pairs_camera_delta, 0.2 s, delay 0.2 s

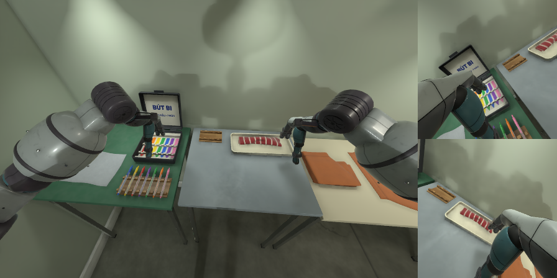R 321 29 617, 0 77 64, 7 -64 77, 119, tips 21 -14 152, 30 130 154, 5 130 154. L -219 13 633, -1 80 60, -7 60 -80, 119, tips 22 14 152, 30 -129 154, 6 -130 155. Base. Camera 643, 0 -70 -71

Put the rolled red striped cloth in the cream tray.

done
